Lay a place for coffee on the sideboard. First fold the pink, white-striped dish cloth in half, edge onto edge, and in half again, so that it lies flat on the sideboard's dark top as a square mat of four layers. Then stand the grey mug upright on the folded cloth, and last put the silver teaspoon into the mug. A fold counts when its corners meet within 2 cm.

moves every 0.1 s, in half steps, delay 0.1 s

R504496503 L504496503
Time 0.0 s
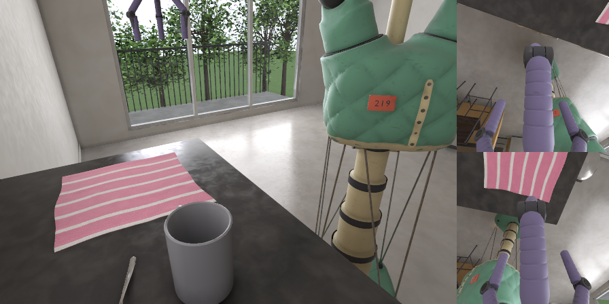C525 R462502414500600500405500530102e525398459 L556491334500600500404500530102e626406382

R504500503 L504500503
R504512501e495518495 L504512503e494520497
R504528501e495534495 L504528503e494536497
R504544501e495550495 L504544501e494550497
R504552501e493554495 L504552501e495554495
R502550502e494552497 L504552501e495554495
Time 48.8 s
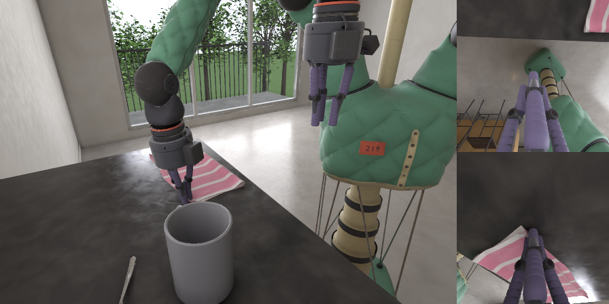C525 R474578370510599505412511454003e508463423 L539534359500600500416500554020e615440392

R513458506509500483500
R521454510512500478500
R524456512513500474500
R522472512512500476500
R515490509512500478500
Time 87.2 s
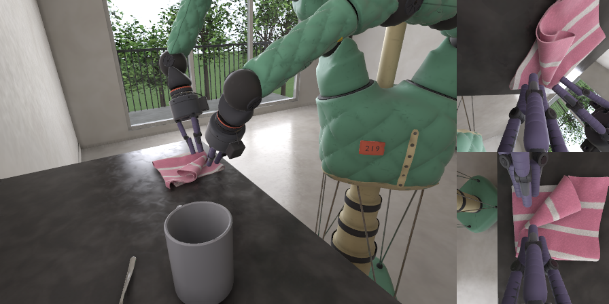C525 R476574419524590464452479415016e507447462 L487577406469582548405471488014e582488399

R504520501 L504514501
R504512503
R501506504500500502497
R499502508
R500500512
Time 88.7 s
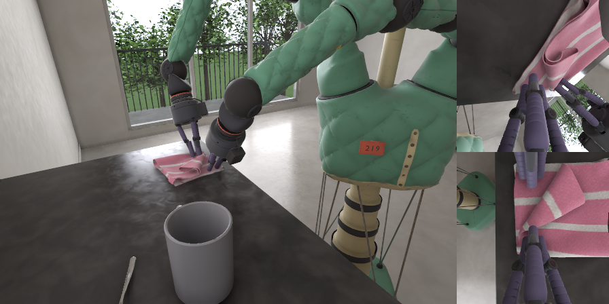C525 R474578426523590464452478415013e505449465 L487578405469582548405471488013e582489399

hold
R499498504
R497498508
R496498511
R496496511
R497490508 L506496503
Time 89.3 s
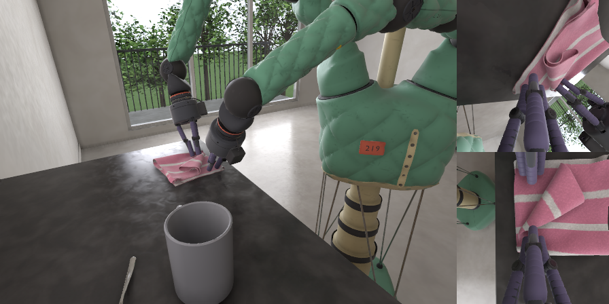C525 R473578427523590464452478415013e505449465 L487578405469582548405471488013e582489399

R499480504 L506486501
R500464502502502498500 L508468499
R502454500503506496503 L514452492500500500503
R501454496505514493500 L524442480
R499464492510522490505 L536446466500500500505
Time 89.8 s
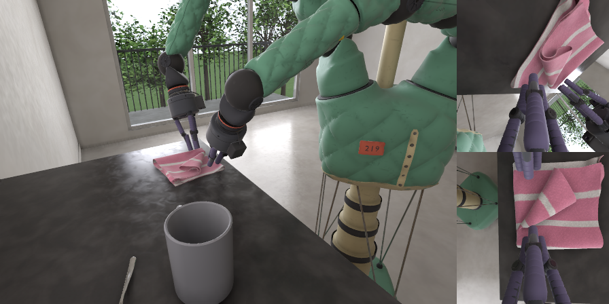C525 R473572427523591465449481416013e508445466 L489572404469582548405471487014e583483398

R496474489513530484500 L547454453
R492484486515534482507 L554460445500500500503
R494490487516536478500 L559462441
R492490486518538479500 L561462440
R494490487518538479500 L561462440
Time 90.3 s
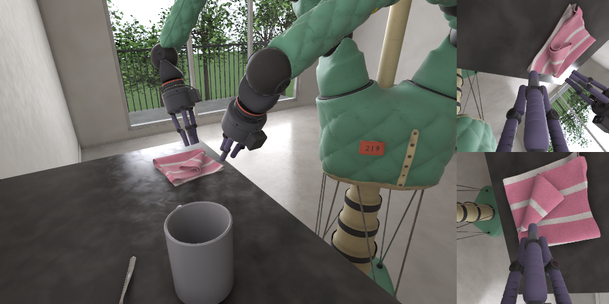C525 R471568424528591469428498431020e507445464 L499563392468582548405471487022e592472390

R493490484518538481504 L559464439500502500505
R495490485516538480500 L560464437
R492490486516538480500 L559464439
R492490486516540480500 L559464443500500498500
R492492486518538479503 L554468448500500498503
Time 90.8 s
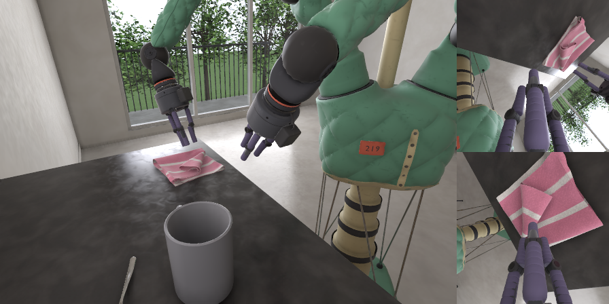C525 R468567421533590471412518456024e505448461 L512556378468582548405471487027e602465383

R495492485518538479500 L543474461
R493494484518538481500 L529482471
R495496485518538481500 L517490487
R494496487516538480503 L509494495
R494498487516538478500
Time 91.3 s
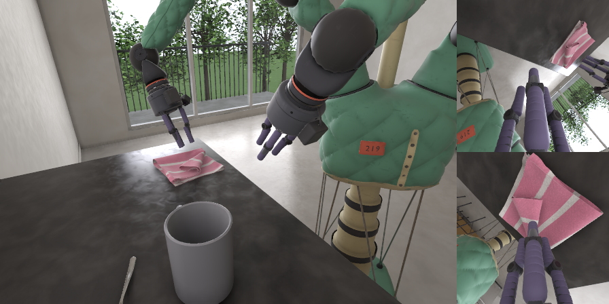C525 R467566418538588473408535483029e502451459 L517553372469582548405471488030e606463380

R492498486516540480500
R495498485518538479500
R493496484518538481503
R493498484518538481500
R495498485516538480500
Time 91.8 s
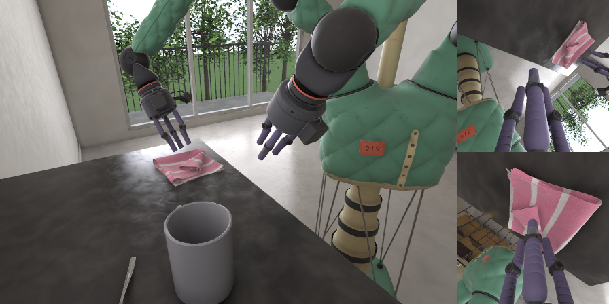C525 R464566414544585472415550518033e499456457 L517553372469582548405472488030e606463380

R494498487516538480500
R496496487513534482500
R496496489511528486500
R499496494508518489500
R500496498505510495500
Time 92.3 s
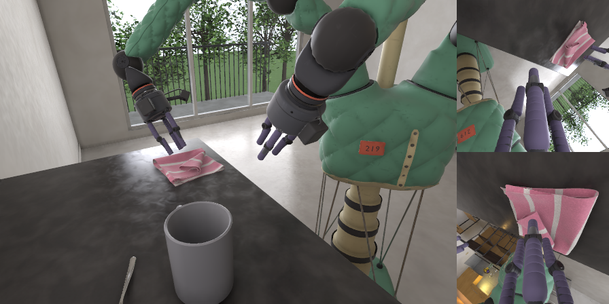C525 R463567411548582469429557542033e497460455 L517553372469582548405472488030e606463380

R502496500
hold
hold
R504498501503500507500
R508502501508500514500
R512504500514498525500
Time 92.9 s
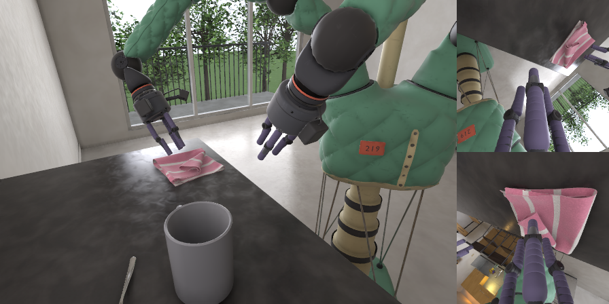C525 R463567411548582470430557544033e497460455 L517553372469582548405472488030e606463380

R514506500519498532500
R512508500522498536500
R514508500522498538500
R512508500522496538500
R514506500522496538497
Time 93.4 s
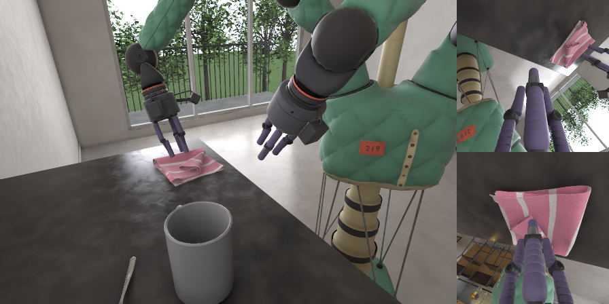C525 R465569411528594482420534549033e503451453 L518553372469582548405472488030e606463380

R513506498522498536500
R513508498522498536500
R510516500519498530500
R508522499512498522500
R506526501508500514500
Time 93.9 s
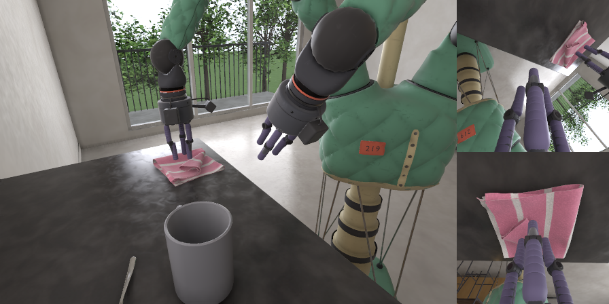C525 R467572410502600499414503550030e510445450 L518553372469582548405472488030e606463380

R502524500
R504520501501500504500e484514487
R502512500
hold
hold
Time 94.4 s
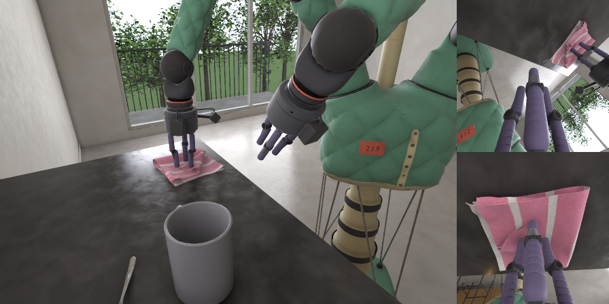C525 R467578410496600502414496550030e508447447 L517553372469582548405472488030e606463380

hold
R504498503500500500492
hold
hold
hold
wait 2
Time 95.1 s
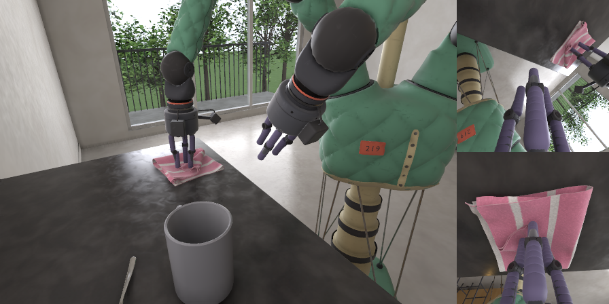C525 R467578410496600502414496550022e508447447 L517553372469582548405472488030e606463380

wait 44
R502496500500500500493
hold
hold
R502496502500500500504
hold
hold
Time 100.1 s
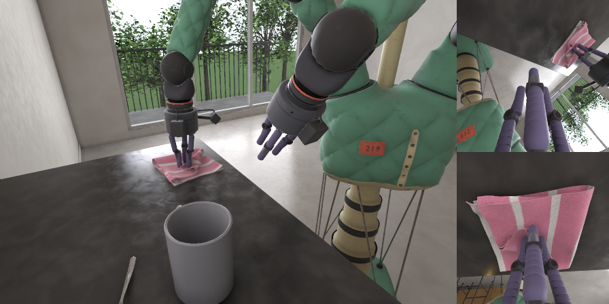C525 R467578410496600502414496550015e508447447 L517553372469582548405472488030e606463380

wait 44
R504498501500500500492
hold
hold
hold
hold
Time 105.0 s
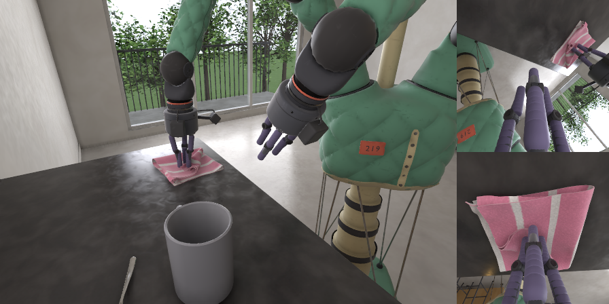C525 R467578410496600502414496550006e508447447 L517553372469582548405472488030e606463380

hold
R502498502500500502495
hold
hold
R502496500500500500500
